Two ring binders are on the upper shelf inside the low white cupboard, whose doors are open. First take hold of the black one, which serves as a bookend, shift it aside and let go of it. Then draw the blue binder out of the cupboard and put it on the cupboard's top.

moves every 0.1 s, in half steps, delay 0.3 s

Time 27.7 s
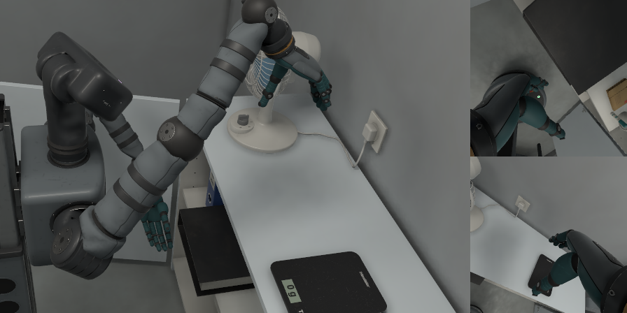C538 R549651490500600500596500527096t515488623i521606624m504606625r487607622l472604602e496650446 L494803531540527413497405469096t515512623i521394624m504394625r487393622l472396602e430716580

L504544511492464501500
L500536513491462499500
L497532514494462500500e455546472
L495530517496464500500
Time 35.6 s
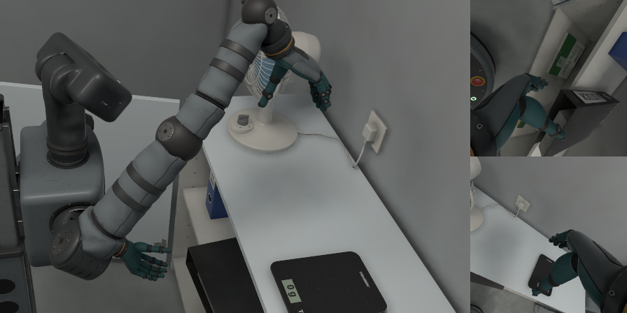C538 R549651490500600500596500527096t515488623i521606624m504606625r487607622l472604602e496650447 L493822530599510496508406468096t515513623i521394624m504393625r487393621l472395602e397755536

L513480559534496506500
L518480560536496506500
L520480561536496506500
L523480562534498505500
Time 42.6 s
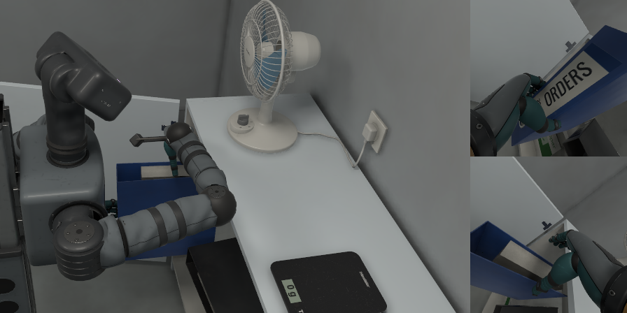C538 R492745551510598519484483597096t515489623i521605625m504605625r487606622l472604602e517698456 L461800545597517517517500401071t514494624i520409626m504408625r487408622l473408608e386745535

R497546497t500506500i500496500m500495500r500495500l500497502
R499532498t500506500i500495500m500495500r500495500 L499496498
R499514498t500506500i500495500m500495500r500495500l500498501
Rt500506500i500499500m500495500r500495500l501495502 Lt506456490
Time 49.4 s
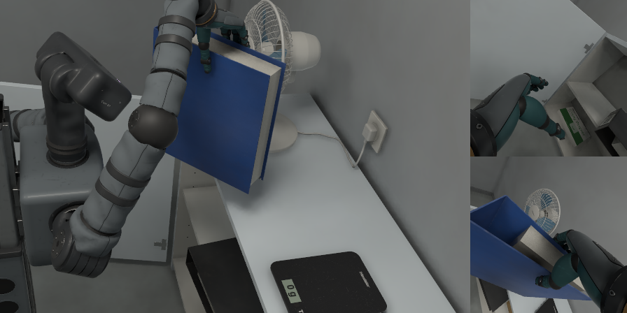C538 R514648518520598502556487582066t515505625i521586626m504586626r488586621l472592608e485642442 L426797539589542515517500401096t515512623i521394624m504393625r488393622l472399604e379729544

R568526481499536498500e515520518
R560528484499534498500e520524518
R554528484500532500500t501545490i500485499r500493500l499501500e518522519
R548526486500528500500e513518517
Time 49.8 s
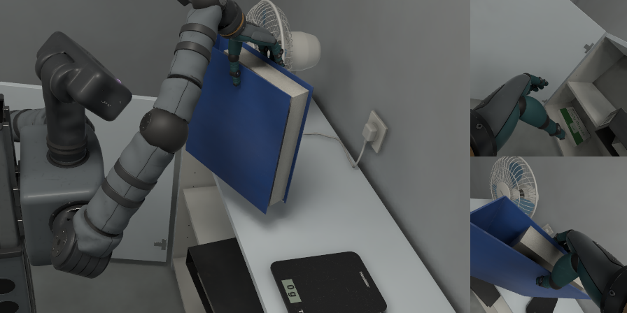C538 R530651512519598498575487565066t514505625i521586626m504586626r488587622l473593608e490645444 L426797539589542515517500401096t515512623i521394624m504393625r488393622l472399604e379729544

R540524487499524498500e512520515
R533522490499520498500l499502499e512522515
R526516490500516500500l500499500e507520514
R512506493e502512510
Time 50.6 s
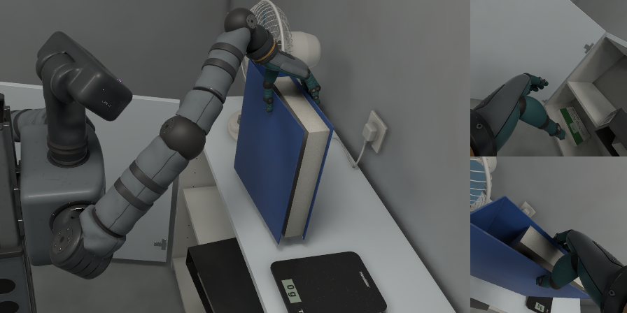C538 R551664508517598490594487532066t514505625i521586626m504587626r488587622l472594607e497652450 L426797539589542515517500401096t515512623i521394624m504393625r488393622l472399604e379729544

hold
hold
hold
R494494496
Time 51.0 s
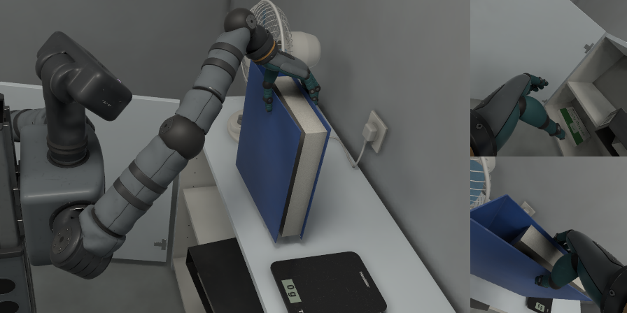C538 R551664508517598490594486531066t516505625i521586626m504586626r488586622l472590609e497652450 L426797539589542515517500401096t515512623i521394624m504393625r488393622l472399604e379729544

R493494494
hold
Rt498545490m500487498l501498501
hold
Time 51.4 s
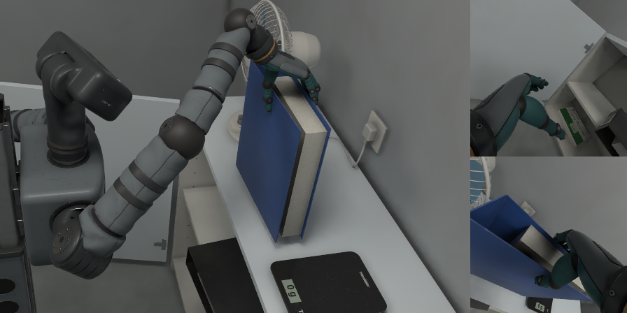C538 R551664508517598490594487531066t516505625i521586626m505586625r488587622l472590609e497652450 L426797539589542515517500401096t515512623i521394624m504393625r488393622l472399604e379729543

hold
R500506496l501498500
R506516493501500502500
R508520493501500504500
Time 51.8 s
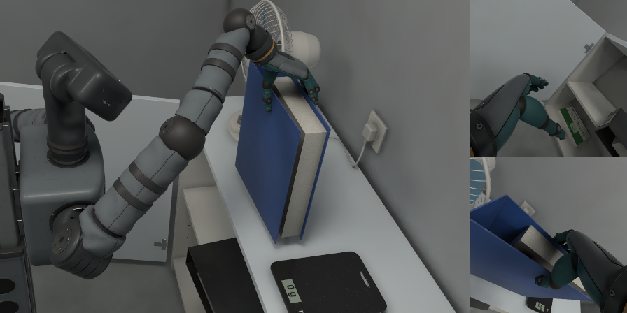C538 R551664507517598490594486531066t516505625i521586626m504586625r488587622l472591609e497652449 L426797539589542515517500401096t515512623i521394624m504393625r488393622l472399604e379729543

R502516495l500497501
R499512496503500501500
R497508497
R497506497e512512498
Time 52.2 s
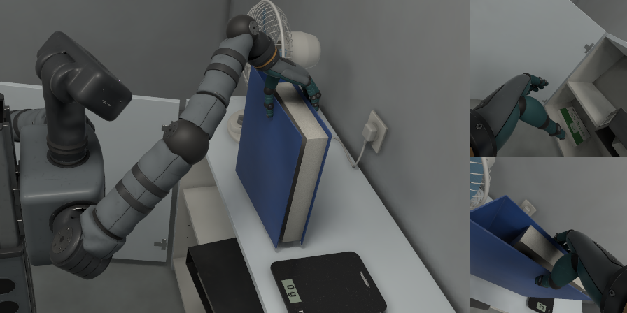C538 R553668507516598490594488531066t516505625i521586626m504586625r488587622l473591608e499652447 L426797539589542515517500401096t515512623i521394624m504393625r488393622l472399604e379729543

R498502494
R498500494
hold
hold
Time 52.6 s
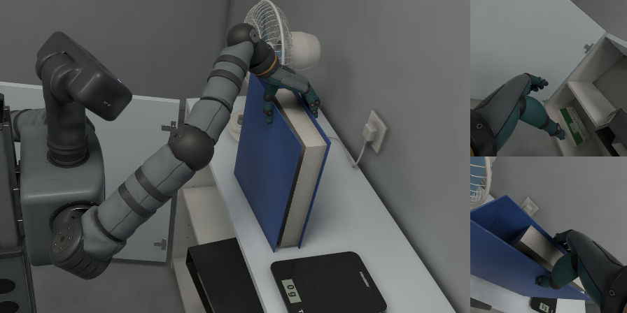C538 R553672507516598491594488531066t515505625i521586626m504586625r488587622l472590609e502654445 L426797539589542515517500401096t515512623i521394624m504393625r488393622l472399604e379729544

hold
R497506499t499523498i500492500m500493499r500497500l500499500
Rt500499500i500499500m500499500r500499500l500499500
R497506497i500501500m500501500r500501500l501500500
Rt500499500i500502500m500502500r500502500l500502500
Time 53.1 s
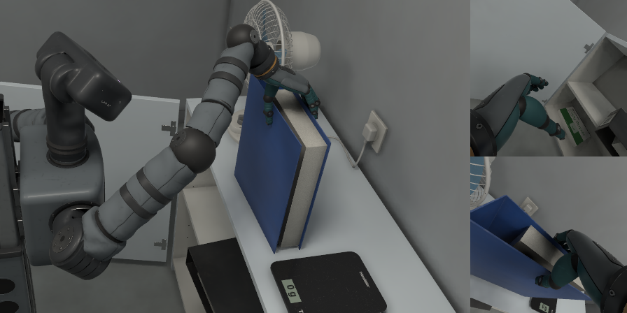C538 R553672507516598491594488531066t515505625i521586626m504586625r488587622l472591609e502654444 L426797539589542515517500401096t515512623i521394624m504393625r488393622l472399604e379729544

Rt500499500i500502500m500502500r500503500l500501500
Rt500498500i500503500m500503500r500503500
Rt500492499i500509500m500508500r500508500l500505498
Rt500490499i500514499m500513500r500511500l500510495
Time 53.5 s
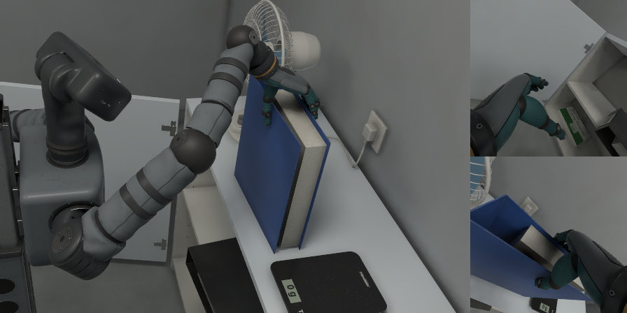C538 R553672507516598491594488531070t515502624i521588626m504587625r487588622l472591608e502654444 L426797539589542515517500401096t515512623i521394624m504393625r488393622l472399604e379729544

Rt500487499i500514498m500515500r500514500l500511495
Ri500509498r500511500l500509495
Ri500507497l500504498
Ri500503498
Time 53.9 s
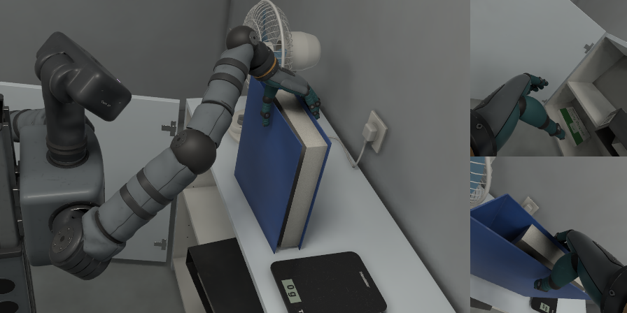C538 R553673507516598491594488531086t515496624i521599625m504596626r487596622l472598606e502654444 L426797539589542515517500401096t515512623i521394624m504393625r488393622l472399604e379729544

Ri500500499l500499501
Ri500497502
hold
Ri500497502
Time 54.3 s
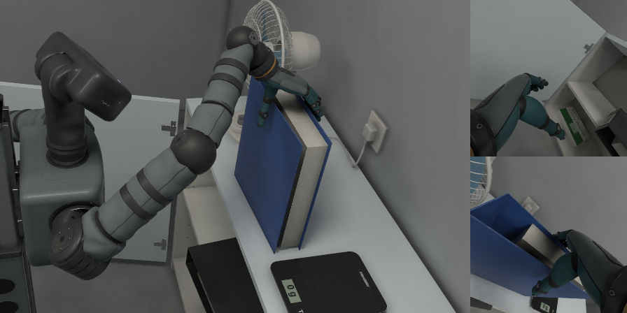C538 R552673507515598491594488531096t515487623i521609623m504606626r487607622l472606601e503654444 L426797539589542515517500401096t515512623i521394624m504393625r488393622l472399604e379729544

hold
R499500496498500501500t500501500i500497501
hold
Ri500497501
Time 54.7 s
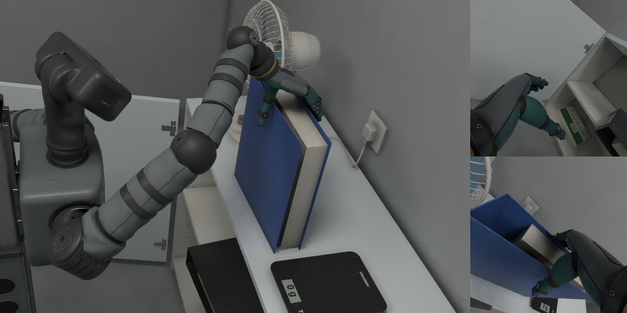C538 R553673507516598491594488531096t515487623i521609623m504606625r487607622l472604602e503654444 L426797539589542515517500401096t515512623i521394624m504393625r488393622l472399604e379729544

hold
hold
hold
hold
hold
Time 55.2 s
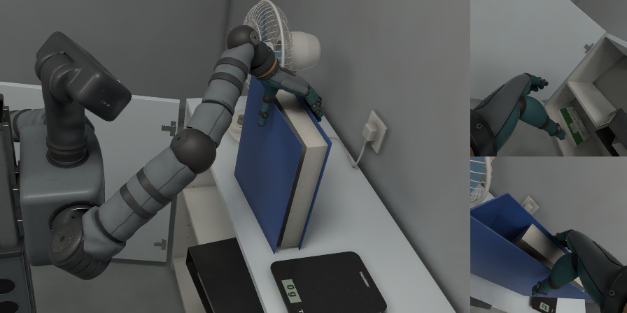C538 R553673507515598490594489531096t515488623i521606624m504606625r487607622l472604602e502655445 L426797539589542515517500401096t515512623i521394624m504393625r488393622l472399604e379729544

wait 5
Ri499499500
hold
hold
Ri500499500
Ri500498501
Ri500497501
Ri500496501
Ri500495501
Ri500496501
Ri500496501
hold
Ri500495501
hold
hold
hold
R497500499i500497501
hold
hold
hold
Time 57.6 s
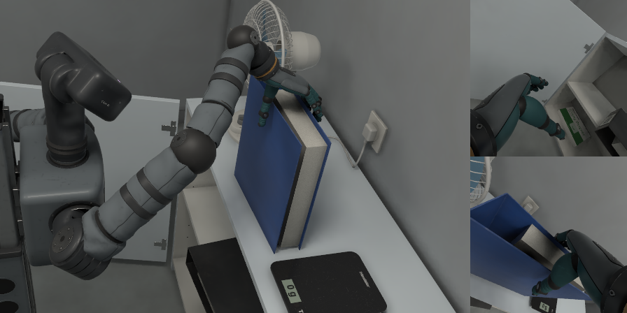C538 R553673507515598490594489531096t515488623i520596626m504606625r487607622l472604602e502655445 L426797539589542515517500401096t515512623i521394624m504393625r488393622l472399604e379729544

Ri501497501
hold
Ri501498500
Ri500499500
Ri500501500
Ri500500501
Ri500499500
R500488487i500499500
R505466473i500501499
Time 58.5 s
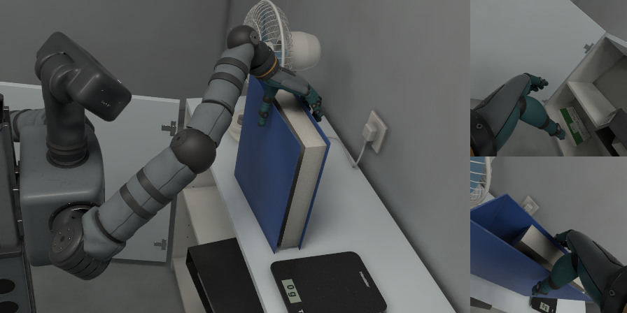C538 R553673507515598490594489531096t515488623i521596627m504606625r487607622l472604602e502655445 L426797539589542515517500401096t515512623i521394624m504393625r488393622l472399604e379729544

R509444454501500497500i500503499
R507432440502500495500
R500432430504500492500i500507499
R484442423504500488500i500507499
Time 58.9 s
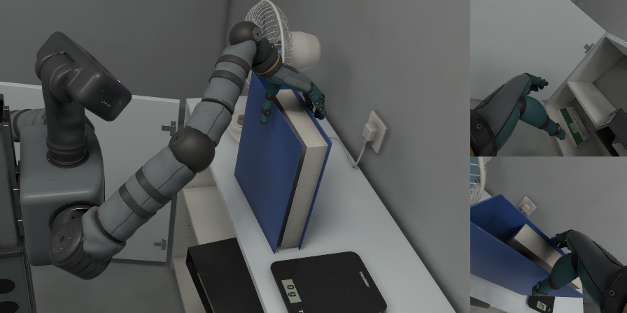C538 R554668503515598490594489531096t515488623i521597626m504606625r487607622l472604602e502654444 L426797539589542515517500401096t515512623i521394624m504393625r488393622l472399604e379729544

R465456423503500486500i500506499
R449472431503500490500
R443482444502500493500
R447486454502500493500
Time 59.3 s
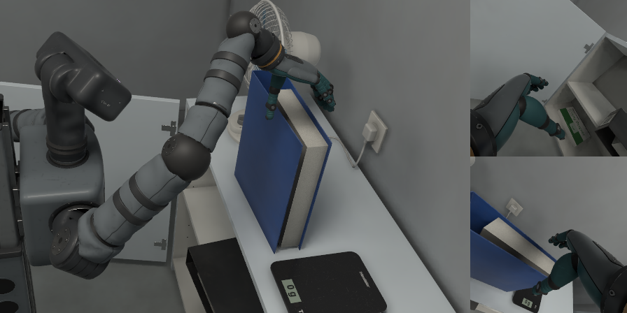C538 R553656490521597492593482531096t515488623i521604625m504606625r487607622l472604602e500649433 L426797539589542515517500401096t515512623i521394624m504393625r488393622l472399604e379729544

R461490465
R483496483
hold
hold
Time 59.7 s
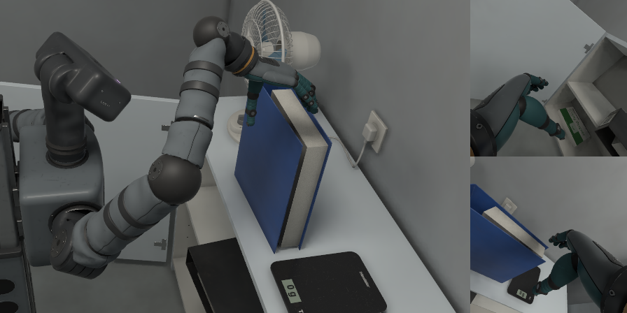C538 R542651478528596494592475531096t515488623i521605624m504606625r487607622l472604603e496646417 L426797539589542515517500401096t515512623i521394624m504393625r488393622l472399604e379729544

hold
hold
hold
R500500500
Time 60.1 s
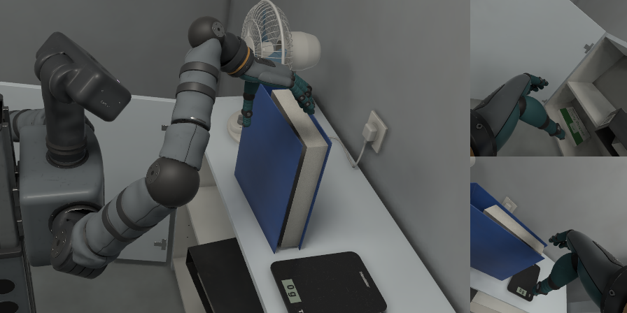C538 R540651476528596494592475531096t515488623i521605624m504606625r487607622l472604603e496646415 L426797539589542515517500401096t515512623i521394624m504393625r488393622l472399604e379729544

hold
hold
hold
hold
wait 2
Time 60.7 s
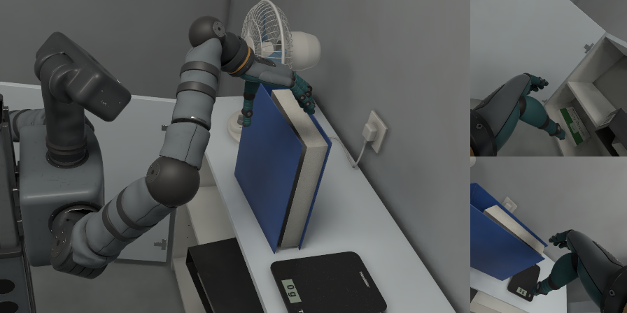C538 R540651476528596494592475531096t515488623i521605624m504606625r487607622l472604603e496646415 L426797539589542515517500401096t515512623i521394624m504393625r488393622l472399604e379729544

hold
hold
hold
hold
